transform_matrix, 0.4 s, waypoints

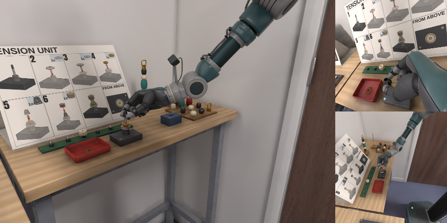R 487 -204 932, 16 86 -48, 98 -19 -1, 6, tips 15 30 125, 16 60 125, 6 43 72, -9 40 64, -22 39 58. Base. Camera 26 254 1154, 54 -78 -31, -82 -57 2
matrix: 0.103 0.981 0.163 0.487 0.474 -0.192 0.859 -0.204 0.874 -0.011 -0.485 0.932; gripper: 0.006; thumb: 0.015 0.030 0.125; index: 0.016 0.060 0.125; middle: 0.006 0.043 0.072; ring: -0.009 0.040 0.064; little: -0.022 0.039 0.058
base: 0.000 0.000 0.000

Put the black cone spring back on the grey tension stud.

matrix: 0.103 0.981 0.163 0.487 0.474 -0.192 0.859 -0.204 0.874 -0.011 -0.485 0.926; gripper: 0.003; thumb: 0.016 0.033 0.124; index: 0.015 0.059 0.125; middle: 0.006 0.043 0.071; ring: -0.010 0.040 0.064; little: -0.021 0.039 0.058
